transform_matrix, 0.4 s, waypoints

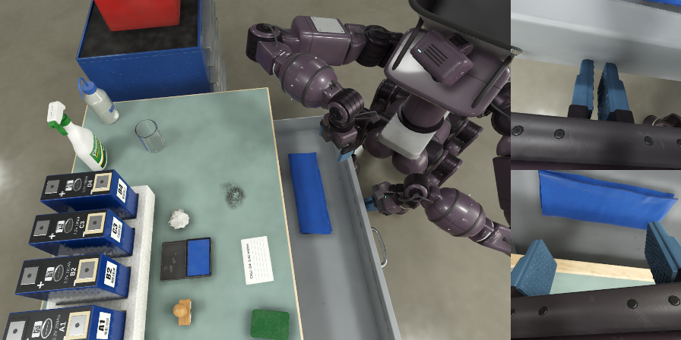R 626 -130 951, 0 0 -100, 42 91 0, 94. L 638 42 744, 51 -52 -69, -71 -70 0, 9. Camera 1166 64 1763, -35 -35 -87, -64 76 -5
right matrix: -0.909 0.417 -0.004 0.626 0.417 0.909 0.002 -0.130 0.004 0.000 -1.000 0.951; gripper: 0.094
left matrix: 0.488 -0.710 0.508 0.638 -0.489 -0.704 -0.516 0.042 0.724 0.004 -0.690 0.744; gripper: 0.009

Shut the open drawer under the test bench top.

right matrix: -0.909 0.417 -0.004 0.626 0.417 0.909 0.003 -0.129 0.005 0.001 -1.000 0.950
left matrix: 0.414 -0.711 0.568 0.696 -0.415 -0.703 -0.577 -0.017 0.810 0.003 -0.586 0.741; gripper: 0.010
